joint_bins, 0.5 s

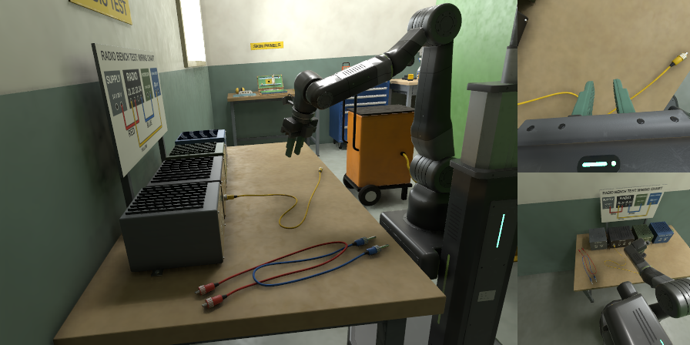R joints -96 16 92 -20 64 71, 142 449 126, 28 19 -94, 54 -84 -1, 28. Torso joints 326. Base. Camera -857 632 414, 94 -6 -33, -9 -99 -6

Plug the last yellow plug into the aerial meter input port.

143 123 141 122 137 180 64 128 128 128 128
